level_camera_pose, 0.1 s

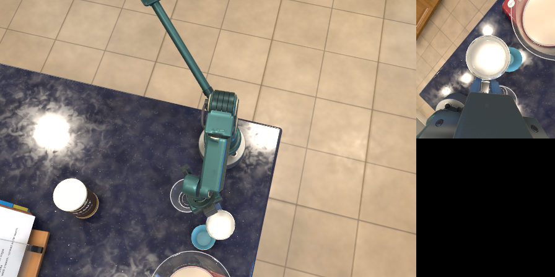R 8 1130 208, 21 97 -7, -89 16 -43, 17. Camera 1237, -1 94 35, 100 1 0
R502783302521597493411516457017

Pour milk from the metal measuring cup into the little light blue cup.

R501784302531595498414527458000
